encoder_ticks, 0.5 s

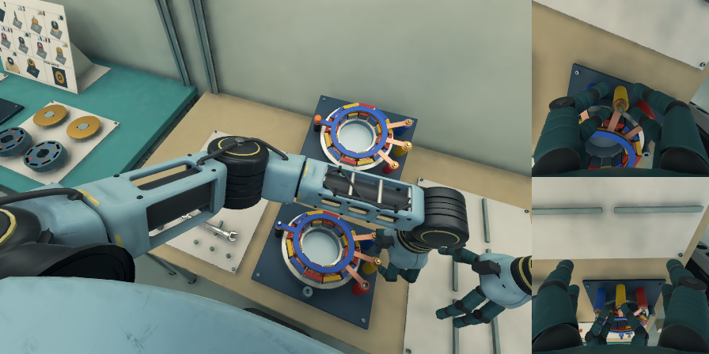R joints 81 86 -106 123 -93 60 36, 351 -291 987, 0 26 -97, -100 1 0, 112, tips 19 -66 132, 19 66 131, -19 66 131, -19 -66 131. L joints 63 -12 -89 74 61 -85 105, 359 -169 978, 3 -8 -100, -94 -33 0, 26, tips 19 21 131, 19 -21 131, -19 -22 131, -19 21 131. Torso joints 843. Base. Camera 119 23 1531, 51 21 -83, 38 -93 0
2964,3022,841,3450,995,2732,2454,112,19,-66,132,19,66,131,-19,66,131,-19,-66,131,2766,1913,1041,2894,2748,1083,3245,26,19,21,131,19,-21,131,-19,-22,131,-19,21,131,843,0,0,2048

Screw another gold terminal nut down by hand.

2965,3022,841,3451,996,2732,2454,112,19,-66,132,19,66,132,-19,66,132,-19,-67,131,2711,1904,1085,2881,2645,1025,3754,26,19,21,131,19,-21,131,-19,-21,131,-19,21,131,843,0,0,2048
